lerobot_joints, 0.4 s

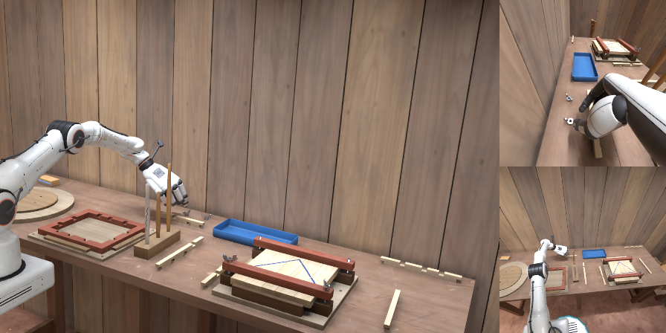R joints -6 62 51 -74 84 122, 866 -106 66, 45 -19 -87, -38 -92 0, 8, tips 22 45 176, 22 87 178, 9 62 106, -14 57 94, -30 56 85. Torso joints 530. Base. Camera -850 -1160 790, 88 39 -27, 42 -91 6
{"j1.pos": -5.7, "j2.pos": 61.6, "j3.pos": 50.7, "j4.pos": -73.8, "j5.pos": 84.5, "j6.pos": 122.0, "grip.pos": 6, "thumb_x.pos": 21.6, "thumb_y.pos": 45.5, "thumb_z.pos": 176.5, "index_x.pos": 22.0, "index_y.pos": 86.8, "index_z.pos": 177.6, "middle_x.pos": 8.7, "middle_y.pos": 61.9, "middle_z.pos": 105.6, "ring_x.pos": -14.2, "ring_y.pos": 56.7, "ring_z.pos": 93.8, "little_x.pos": -30.0, "little_y.pos": 55.8, "little_z.pos": 84.5, "t1.pos": 530.0, "forward.pos": 0.0, "left.pos": 0.0, "turn_left.pos": 0.0}

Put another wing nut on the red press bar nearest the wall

{"j1.pos": -3.3, "j2.pos": 55.6, "j3.pos": 63.4, "j4.pos": -72.2, "j5.pos": 65.3, "j6.pos": 124.8, "grip.pos": 6, "thumb_x.pos": 21.6, "thumb_y.pos": 45.5, "thumb_z.pos": 176.5, "index_x.pos": 21.6, "index_y.pos": 87.9, "index_z.pos": 177.7, "middle_x.pos": 8.6, "middle_y.pos": 61.9, "middle_z.pos": 105.5, "ring_x.pos": -14.3, "ring_y.pos": 56.9, "ring_z.pos": 93.7, "little_x.pos": -30.2, "little_y.pos": 55.8, "little_z.pos": 84.8, "t1.pos": 530.0, "forward.pos": 0.0, "left.pos": -0.2, "turn_left.pos": 0.0}
